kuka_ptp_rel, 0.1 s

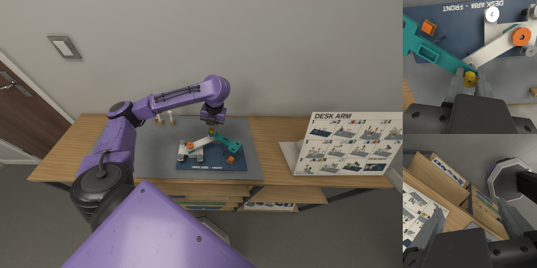R joints 160 73 46 117 68 131 -93, 390 -335 302, 0 0 -100, -99 10 0, 94. L joints 71 54 119 113 -45 -135 -57, 460 219 158, 0 0 -100, -30 95 0, 23. Torso joints 709. Base. Head 34 52. Camera 112 42 619, 52 34 -78, 56 -83 0

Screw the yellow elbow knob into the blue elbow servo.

R: PTP_REL {A1 0.07, A2 0.07, A3 -0.02, A4 0.07, A5 -0.05, A6 0.06, A7 -0.01}
L: PTP_REL {A1 0.36, A2 0.13, A3 -0.42, A4 0.03, A5 0.17, A6 0.21, A7 -12.05}
L: GRIP(0.8)
